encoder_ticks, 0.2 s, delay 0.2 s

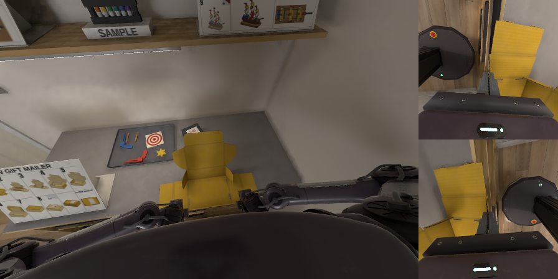R joints 32 63 -97 123 -23 -58 23, 243 -189 856, 24 -1 -97, -97 1 -24, 2. L joints 15 47 -76 119 -32 -69 21, 247 106 856, 23 0 -97, 97 -1 23, 2. Torso joints 886. Base. Head -9 54. Camera 125 -11 1587, 57 -9 -81, -15 -99 0
2408,2762,945,3447,1791,1390,2310,2,2214,2582,1179,3396,1680,1258,2285,2,886,0,0,2048,1950,2667

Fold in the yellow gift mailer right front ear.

2408,2761,946,3447,1789,1390,2310,0,2237,2574,1177,3387,1629,1269,2230,0,886,0,0,2048,1950,2667
